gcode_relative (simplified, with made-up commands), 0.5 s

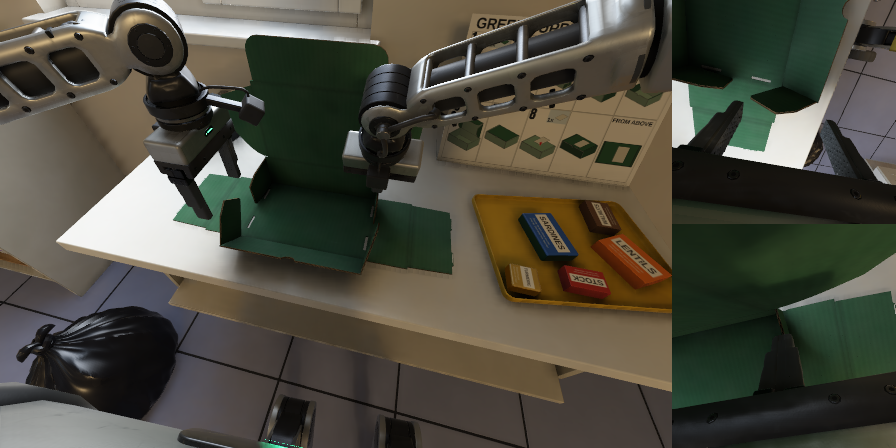R 498 0 82, 38 -2 -93, -6 -100 0, 0. L 394 247 129, 0 0 -100, -100 6 0, 85. Base. Camera 113 13 427, 63 11 -77, 17 -99 0

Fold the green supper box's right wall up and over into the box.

T2 G91 G1 X10.6 Y1.0 Z-36.9
